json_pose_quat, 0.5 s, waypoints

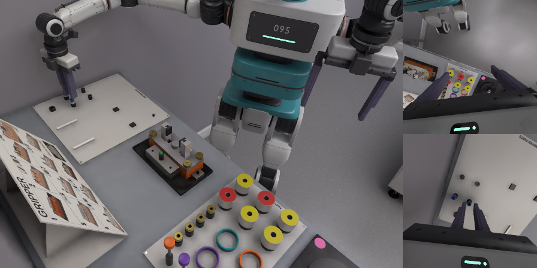R 336 -677 918, 0 1 -100, 25 97 1, 22. L 407 167 1174, 0 0 -100, 0 100 0, 128. Base. Camera 1044 -13 1613, -69 -15 -71, -29 95 8
{"right": {"position": [0.336, -0.677, 0.918], "rotation": [0.001, 0.124, 0.992, 0.004], "gripper": 0.022}, "left": {"position": [0.407, 0.167, 1.174], "rotation": [0.000, 0.000, 1.000, 0.000], "gripper": 0.128}, "base": [0.000, 0.000, 0.000]}

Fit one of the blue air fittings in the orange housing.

{"right": {"position": [0.336, -0.679, 0.892], "rotation": [0.001, 0.124, 0.992, 0.000]}}
